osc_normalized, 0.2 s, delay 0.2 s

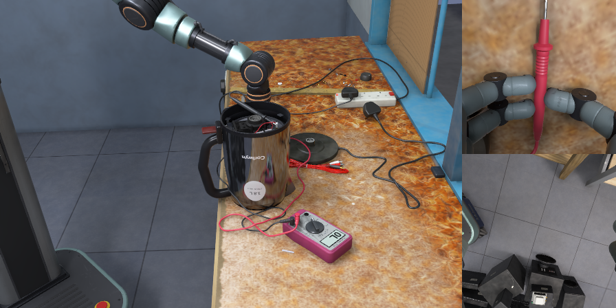R 651 -245 347, 16 23 -96, 90 -43 5, 126, tips 0 -75 146, 12 74 147, -12 74 147. L 449 536 -1, 0 0 -100, -96 -27 0, 6, tips 0 13 130, 12 -11 131, -12 -10 131. Camera 1245 -283 704, -63 57 -53, 69 72 -6

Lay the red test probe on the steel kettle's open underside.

[0.000, 0.000, 0.000, 0.000, 0.000, 0.000, -1.00, 0.000, 0.000, 0.000, 0.000, 0.000, 0.000, 0.000, 0.000, 0.000, 0.000, 0.001, 0.035, 0.000, 0.000, 0.000, 1.00, 0.000, -0.038, -0.025, 0.000, 0.033, -0.017, 0.000, 0.027, -0.012]
